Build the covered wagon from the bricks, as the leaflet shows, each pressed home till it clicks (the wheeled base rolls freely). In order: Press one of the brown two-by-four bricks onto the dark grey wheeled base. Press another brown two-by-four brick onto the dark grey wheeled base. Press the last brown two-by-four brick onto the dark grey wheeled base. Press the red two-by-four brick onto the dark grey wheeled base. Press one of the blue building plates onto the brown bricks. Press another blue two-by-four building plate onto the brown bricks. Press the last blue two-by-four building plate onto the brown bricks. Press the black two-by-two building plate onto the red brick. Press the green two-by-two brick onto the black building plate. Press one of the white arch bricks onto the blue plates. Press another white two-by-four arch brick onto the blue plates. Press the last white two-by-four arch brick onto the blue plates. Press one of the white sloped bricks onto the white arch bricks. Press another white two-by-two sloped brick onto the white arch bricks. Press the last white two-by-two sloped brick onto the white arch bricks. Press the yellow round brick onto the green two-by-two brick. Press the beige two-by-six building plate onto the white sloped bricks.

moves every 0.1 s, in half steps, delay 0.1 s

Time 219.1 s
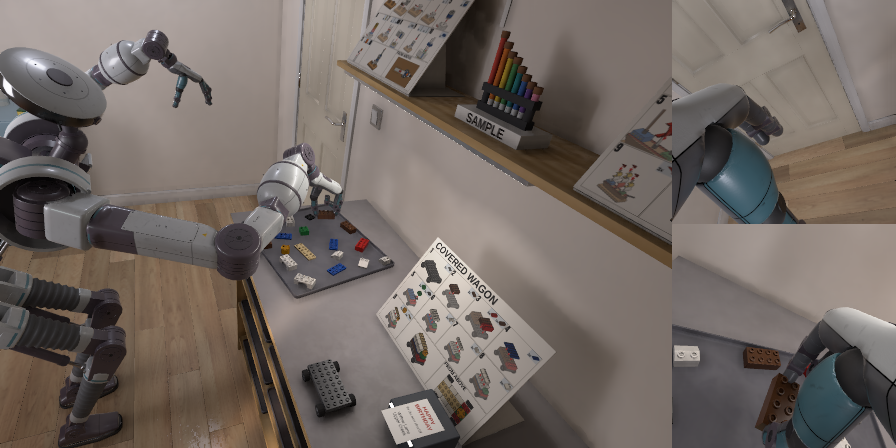C531 R517682570500600500599500515032t521523653i522594655m509556579e460652457 L367626675500600500423500437119t521514652i530370654m506370654e247630667

R499502398498524501500e492502426
R501496397499524503500e488498428
R501496397499524503500e487498430
R501492399498526501500e487494435
R499496398498528501500e485496435
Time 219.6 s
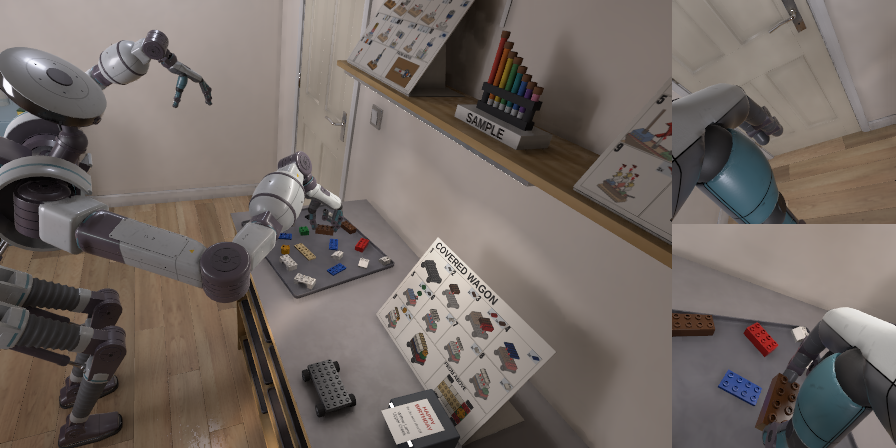C531 R517681543500600500600500494032t521523653i522594655m509556579e457653436 L366626675500600500423500437119t521514652i530370654m506370654e247630667

R498494396498528501500e480494435
R498496396498526501500e478494435
R501498397498528501500e477494438
R502498397499528503500e478494440
R502496397499528503500e476492441
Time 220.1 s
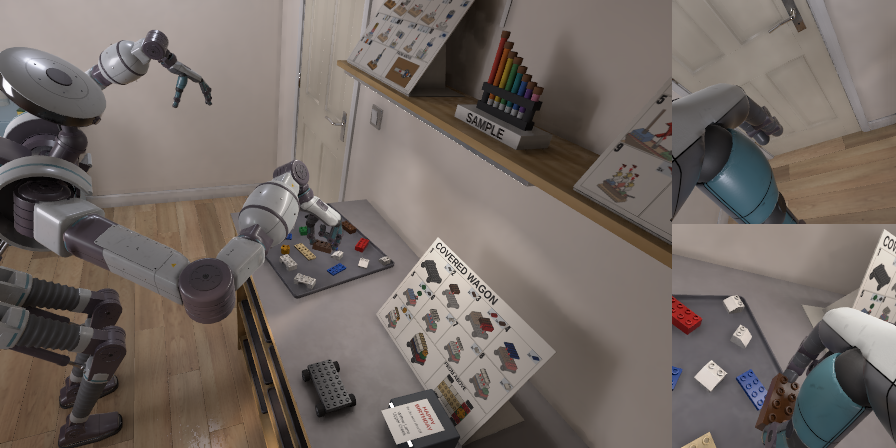C531 R516680516501600500595499469032t521523653i522594655m509556579e451652418 L366627674500600500423500437119t521514652i530370654m506370654e247630667

R502496397498528501500e474492441
R503494399498528501500e472490446
R503496399498528501500e472492448
R505498398498528501500e471490449
R508500399498528501500e469492450
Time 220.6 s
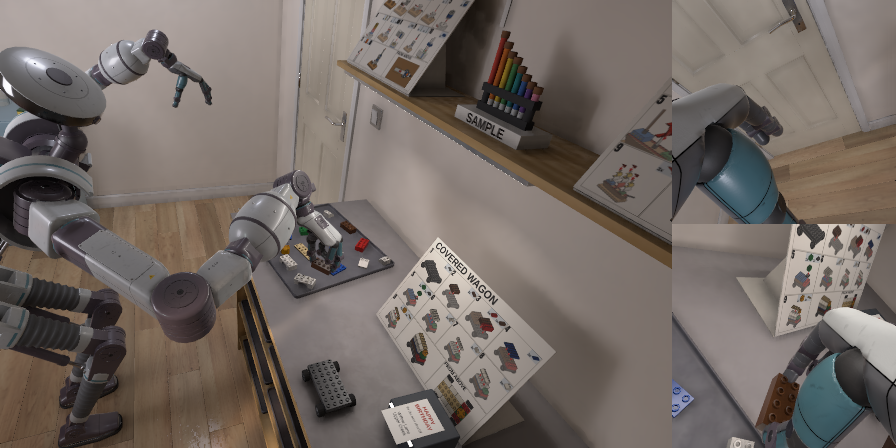C531 R517679488500600500584500446032t521523653i522594655m509556579e444649402 L366626675500600500423500437119t521514652i530370654m506370654e247630667

R508496399500526500500e469488452
R506500400498526501500e468490452
R506498402498526501500t503525495i502476495
R508496401498524501500
R510500400498522501500
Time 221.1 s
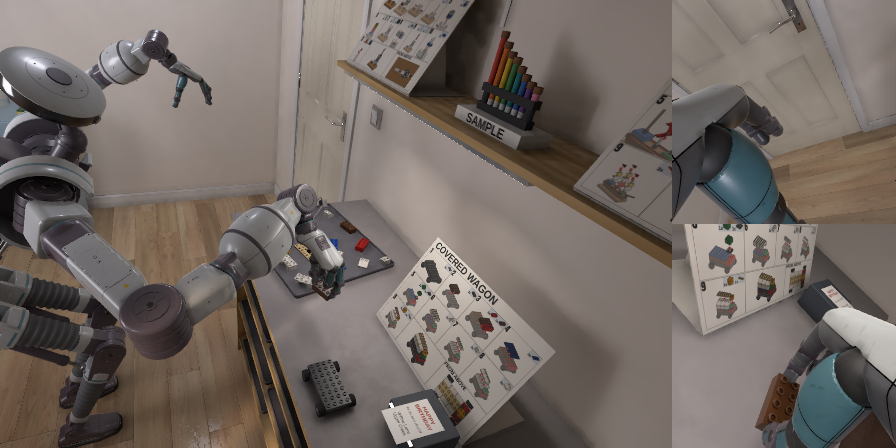C531 R519678461500600500568500427032t521523653i522594655m509556579e435647389 L366626675500600500423500437119t521514652i530370654m506370654e247630667

R514498399500522500500
R515498401500522500500
R515498401500520500500
R515500401497518499500
R517502402497516499500
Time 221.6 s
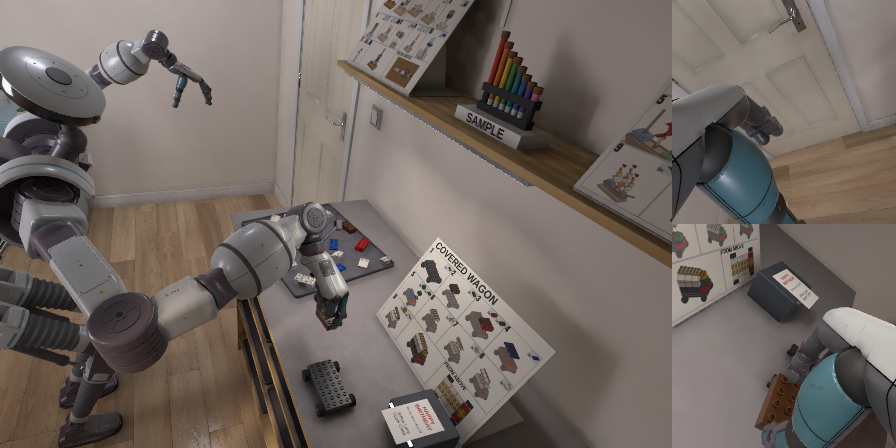C531 R522678434499600500552501414032t522522653i521594655m509556579e427644379 L366627675500600500423500437119t521514652i530370654m506370654e247630667

R516506409499514498500
R511516426500512500500
R509532448500510500500
R506542470
R502540489497502499500
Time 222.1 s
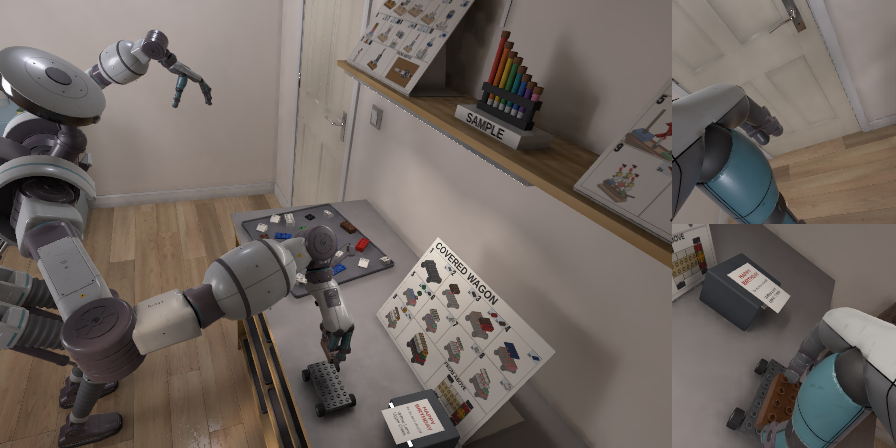C531 R525682413499600500541501409032t522522653i521594655m509556579e421643373 L366626674500600500423500437119t521514652i530370654m506370654e247630667

R501530497
R500518500
R500508500
hold
hold
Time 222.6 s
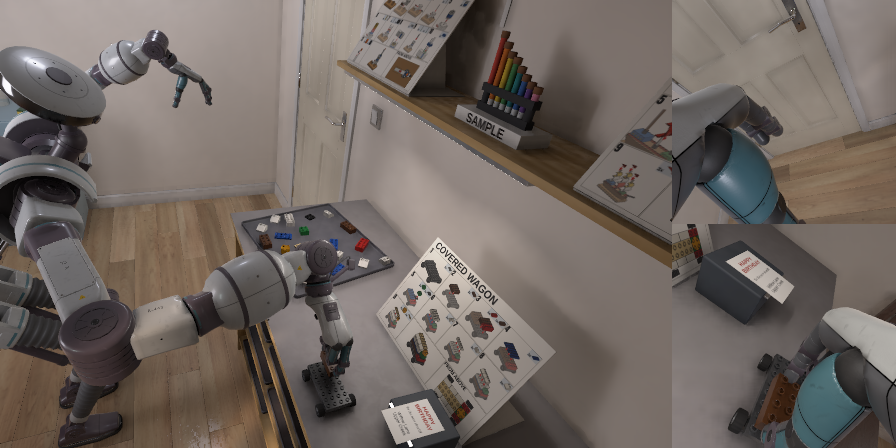C531 R526689411500600499540499408032t522522653i521594655m509556579e420644372 L366627675500600500423500437119t521514652i530370654m506370654e247630667

R500500500
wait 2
R500504500
R498506501500498500500
R499508503
R499508503
R498508501
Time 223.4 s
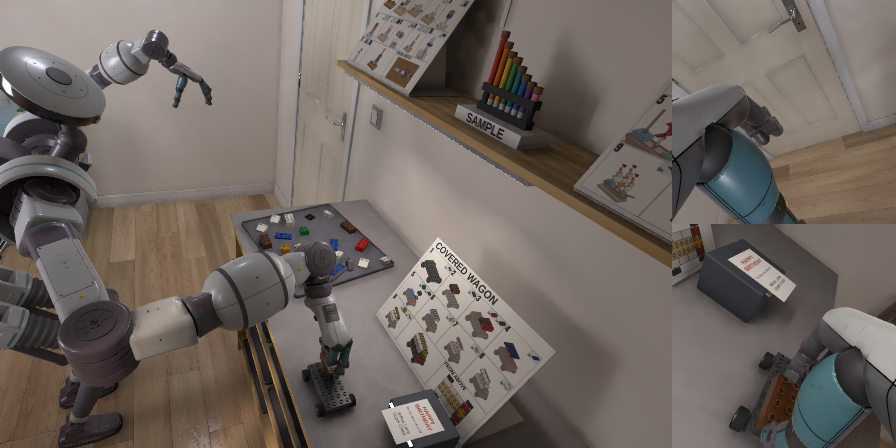C531 R526690411500600499541499409032t522522653i521594655m509556579e419644372 L366627675500600500423500437119t521514652i530370654m506370654e247630667

Re499492498
R500502500
hold
Rt501525495
R500500500
